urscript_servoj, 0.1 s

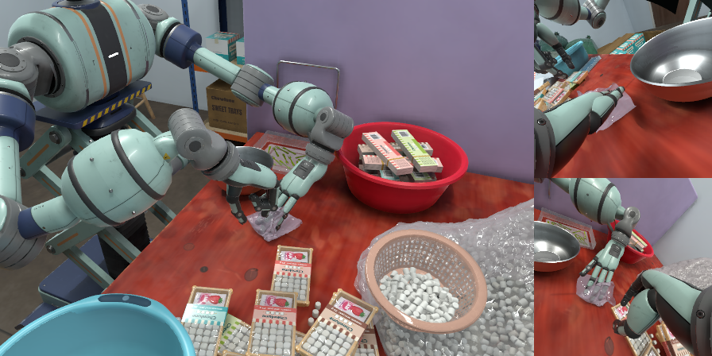R joints 56 46 -40 103 74 -80 -5, 567 -207 108, 0 -1 -100, 67 74 -1, 15, tips 15 26 124, 15 69 125, 6 43 73, -10 40 65. L joints 68 1 -55 47 83 -91 -74, 585 -34 -3, -2 8 -100, 40 91 7, 30, tips 55 -104 75, 26 -144 97, 4 -154 101, -18 -145 97. Torso joints 227. Camera 816 -736 575, -32 77 -55, 92 39 0
servoj([0.9817, 0.8059, -0.7053, 1.7988, 1.2874, -1.3907, -0.0957]) # right
rq_move(214) # right
set_thumb([0.015, 0.026, 0.124]) # right
set_index([0.015, 0.069, 0.125]) # right
set_middle([0.006, 0.043, 0.073]) # right
set_ring([-0.010, 0.040, 0.065]) # right
servoj([1.1870, 0.0114, -0.9630, 0.8158, 1.4465, -1.5911, -1.2911]) # left
rq_move(176) # left
set_thumb([0.055, -0.104, 0.075]) # left
set_index([0.026, -0.144, 0.097]) # left
set_middle([0.004, -0.154, 0.101]) # left
set_ring([-0.018, -0.145, 0.097]) # left
set_torso([0.227])

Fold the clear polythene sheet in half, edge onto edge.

servoj([0.9854, 0.7842, -0.7287, 1.8461, 1.1564, -1.3999, 0.1214]) # right
rq_move(200) # right
set_thumb([0.015, 0.021, 0.125]) # right
set_index([0.015, 0.072, 0.125]) # right
set_middle([0.006, 0.044, 0.075]) # right
servoj([1.1890, 0.0069, -0.9729, 0.8101, 1.4349, -1.5907, -1.2857]) # left
rq_move(184) # left
set_thumb([0.056, -0.103, 0.075]) # left
set_middle([0.004, -0.147, 0.108]) # left
set_ring([-0.018, -0.144, 0.098]) # left
